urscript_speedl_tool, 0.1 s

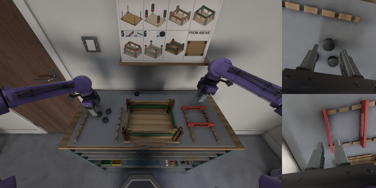R 354 461 407, 0 100 0, -1 0 -100, 26. L -276 524 364, 0 100 0, 1 0 100, 52. Base. Camera 591, 0 72 69, 100 0 0

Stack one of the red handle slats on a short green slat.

speedl(in_tool([0.008, 0.007, 0.111, 0.00, 0.00, 0.00]), a=5) # right
rq_move(185) # right
speedl(in_tool([0.000, 0.000, 0.000, 0.00, 0.00, 0.00]), a=5) # left
rq_move(114) # left
set_base([0.000, 0.000, 0.00])
